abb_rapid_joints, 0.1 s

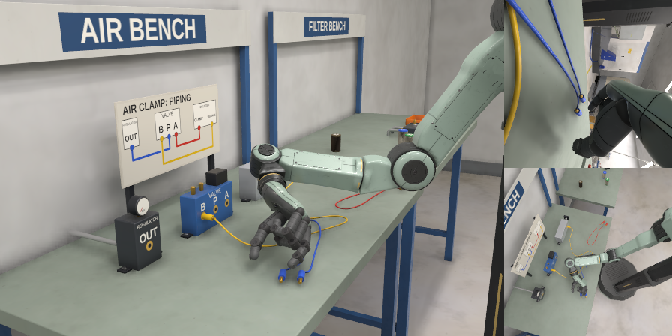R joints -77 28 71 64 -108 -155, -7 569 40, -62 52 -59, -66 -75 2, 47, tips 20 11 148, 19 102 149, 8 52 89, -13 49 80. Torso joints 625. Base. Camera -975 743 500, 96 -13 -26, -14 -99 -2
MoveAbsJ [-77.0,27.5,70.7,63.9,-107.5,-154.8], vmax, fine, tool0;
g_MoveTo 47.1;
Set_thumb [19.8,10.7,148.5];
Set_index [19.4,101.6,149.5];
Set_middle [7.8,52.1,89.2];
Set_ring [-13.3,48.6,79.7];
Set_torso [625.0];
Set_base [0.0,0.0,0.0];

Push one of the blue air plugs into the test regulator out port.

MoveAbsJ [-76.5,27.2,68.4,63.8,-106.5,-158.3], vmax, fine, tool0;
g_MoveTo 46.6;
Set_thumb [19.9,10.8,149.2];
Set_middle [7.8,52.1,88.7];
Set_ring [-13.3,48.8,79.0];
Set_base [0.2,0.0,0.0];
